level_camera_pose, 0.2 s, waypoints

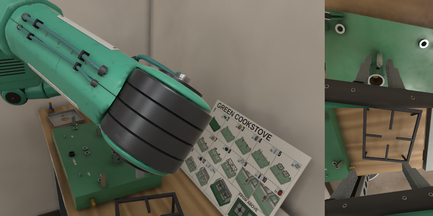R -66 465 658, 0 100 0, 48 0 -88, 90. L -204 611 1142, 0 100 0, 44 0 -90, 30. Base. Camera 717, 1 42 91, 100 -3 0
R483616415500600500548500412090 L449653536500600500544500410030 B500500500

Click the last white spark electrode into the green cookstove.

R484616414500600500548500412090 L449645536500600500544500410030 B501500500
